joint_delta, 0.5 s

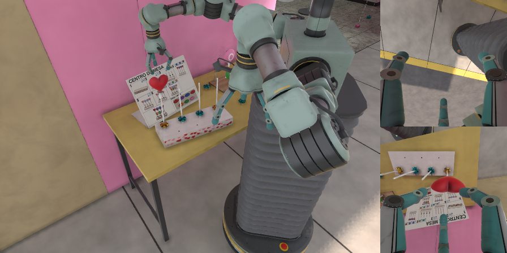R joints 105 13 -108 52 145 -108 66, 634 -126 407, -1 -2 -100, 100 10 -2, 72, tips 0 -44 147, 38 22 147, -39 22 147. L joints 143 74 -95 133 -105 147 -82, 243 341 544, 0 0 -100, 0 -100 0, 142, tips 0 82 147, 71 -41 147, -71 -41 147. Torso joints 493. Base. Camera 267 906 988, 16 -73 -66, -98 -18 -4

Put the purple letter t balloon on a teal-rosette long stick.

R510707500728428542482501t500500500i500500500m500500500 L501501498499497501496500 B500500500
